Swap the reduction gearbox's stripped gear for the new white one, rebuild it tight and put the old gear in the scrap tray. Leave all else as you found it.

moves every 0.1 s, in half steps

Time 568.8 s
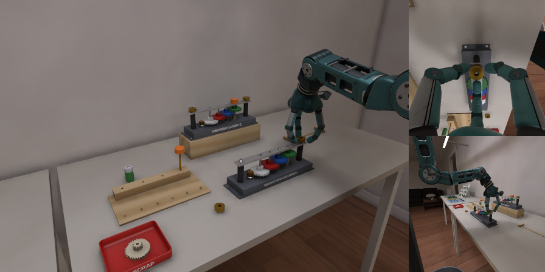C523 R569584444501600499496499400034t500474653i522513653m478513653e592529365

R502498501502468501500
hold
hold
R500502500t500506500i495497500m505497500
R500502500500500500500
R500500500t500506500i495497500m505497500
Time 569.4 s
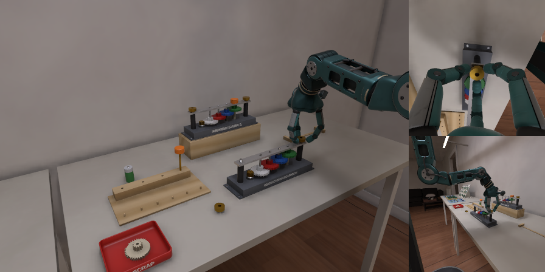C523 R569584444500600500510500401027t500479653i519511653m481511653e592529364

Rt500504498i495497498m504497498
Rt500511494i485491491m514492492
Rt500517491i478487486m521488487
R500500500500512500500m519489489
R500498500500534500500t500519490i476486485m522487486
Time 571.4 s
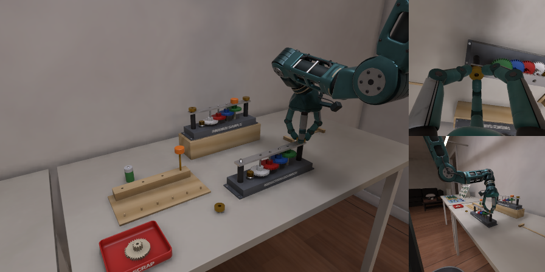C523 R569584444500600500401500486020t500481652i516509651m485509651e582526383

Rt500527484i470481477m529482478
R499498497500504500500t500521488i477485484m522486485
Rt500523487i475484482m524484483
Rt500526484i471482478m528482479
Rt500514493i484490491m515490491
Rt500500501i500500501m501500500
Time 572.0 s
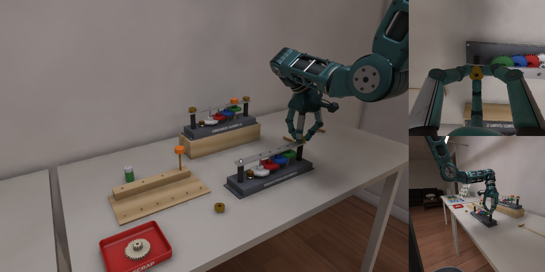C523 R569584444501600500400501495020t500481652i516509651m485509651e582526384

Rt500499500i501500500m499500500
Rt500499500i501501500m499501500
Rt500499499i501501499m499501499
R500500500t500498499i502501499m499501499
Rt500498499m498501499
Ri502501500
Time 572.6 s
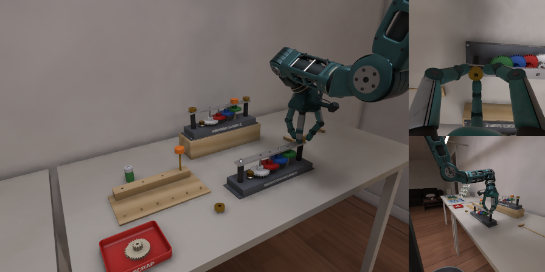C523 R569584444500600500400500495028t500476651i519511651m481511651e582526384

R500500500500482500500i502501501m498501501
R500500500500446500500t500499501i502501501m498501501
R500500500500422500500t500499501i502501501m498501501
R501500498500414500500t500499501m498501501
R501500498500414500500i502501500
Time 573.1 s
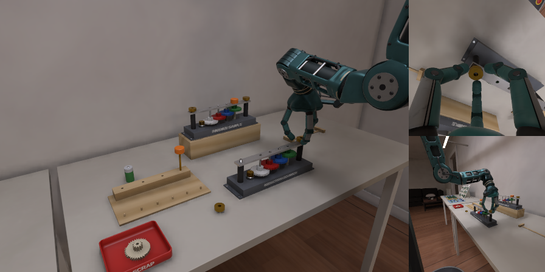C523 R569584444500600500415500447033t500475652i521512652m479512652e585528377

R503500499500414500500
R502500501502414501500
R502500501501414503500
R503500499499414502500
R503500499500414500500
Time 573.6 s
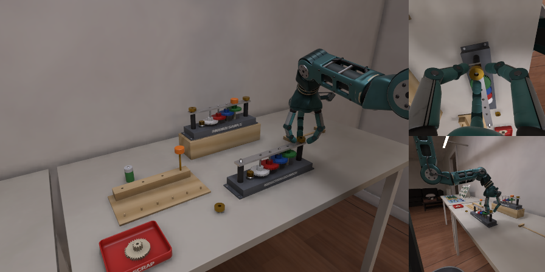C523 R569584444500600499488499401034t500475653i522513652m478513652e591529366

R502498501503434499500
R501498503502468501500
R500500500
hold
Rt500505500i496498500m504498500
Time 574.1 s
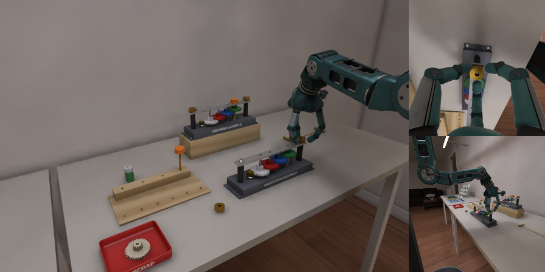C523 R569584444500600500510500401034t500475653i522513652m478513652e592529364

hold
Rt500505500m504497500
Rt500504500i496498500m504498500
Rt500501500i496498500
Rt500508497i492495497m509495496
Rt500521489i476486485m524486484
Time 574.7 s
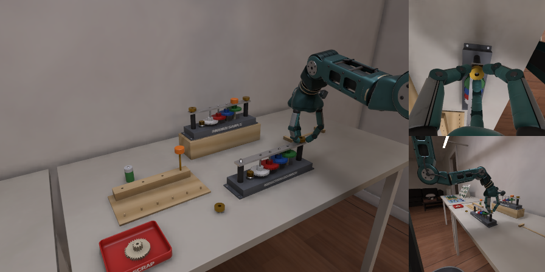C523 R570584444500600500510500401023t500480653i518510653m483510653e592529364

Rt500529482i467481474m533481474
R500500500500512500500t500525485i472484479m528484479
R500500500500534500500t500521488i477486484m524486484
R500498500500548500500t500516492i483490490m518489489
R500498500501552498500t500518491i481489488m520488488
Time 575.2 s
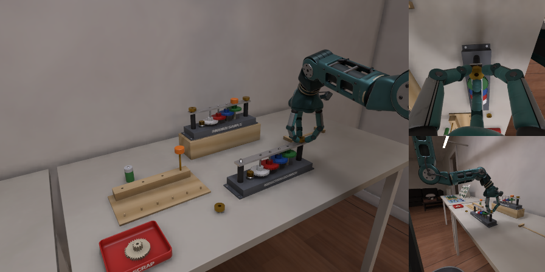C523 R569584444500600500489500401020t500481652i516509651m485509651e592529365

R500498500501554498500t500520490i479488487m521487487
R500500500500554500500m521487486
R500500500500554500500i479487487m521487486
R500500500500554500500
R498500499498554499500
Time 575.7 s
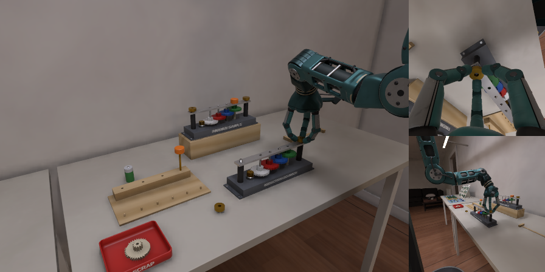C523 R569584444500600501442501418020t500481652i516509651m485509651e589529370

R498498499498554499500
R498498499500554500500
R498500499500554500500
R498500499500554500500i480487487m521487487
R498500499500554500500t500521488i478486485m522486485
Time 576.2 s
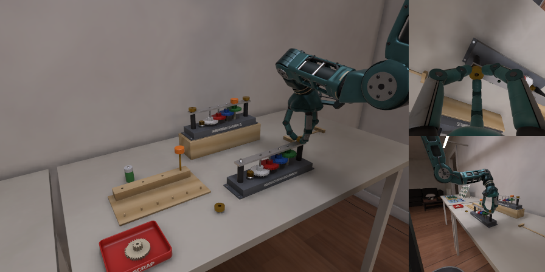C523 R569584444500600501410501457020t500481652i516509651m485509651e584527378

R498500499497552501500t500524486i475484482m525484482
R498500499497552501500t500527485i472483480m528482479
R498498499500542500500t500529483i470481477m530481476
R499498497500520500500t500529482i469481476m531480475
Rt500525486i475484482m525483481
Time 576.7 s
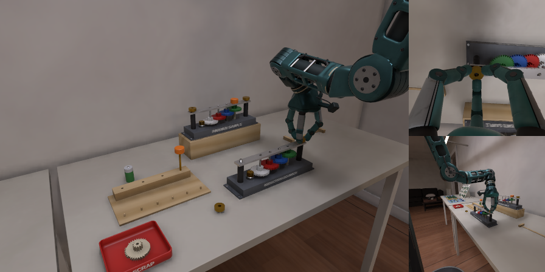C523 R569584444501600501400501495020t500481652i516509651m485509651e582526384

Rt500523487i476484483m524484482
Rt500527484i473483480m527482479
Rt500514493i485491491m515490491
Rt500501500i499500500m501500500
Rt500499500i501500500m499500500
Rt500499500i501501500m499501500
Rt500499499i501501499m499501499
Rt500498499i502501499m499501499
Rt500497499i502501500m498501499
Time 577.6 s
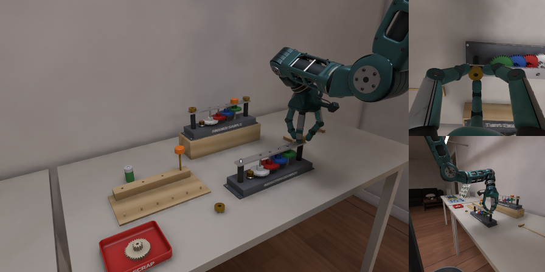C523 R569584444500600500400500495027t500477652i518511651m482510651e582526384

Rt500498500
R500500500500482500500m498501501
R500500500500446500500i502501501m498501501
R500500500500422500500t500499500i502501501m498501501
R501500498500414500500i502501501m498501501
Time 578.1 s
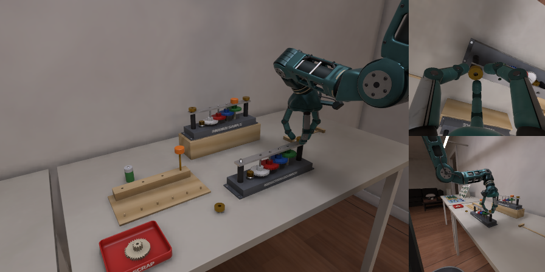C523 R569584444500600500411500454032t500475652i521512652m479512652e584527379

R503500499500414500500i502501501
R503500499500414500500t500500501
R502500501502414501500
R502500501502414501500
R503500499500414500500
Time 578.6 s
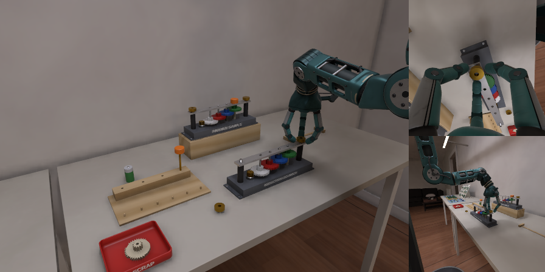C523 R569584444501600500472500404034t500475653i522513652m478513652e590529368

R503500499500414500500
R501498503502434501500
R501498503502468501500
hold
hold
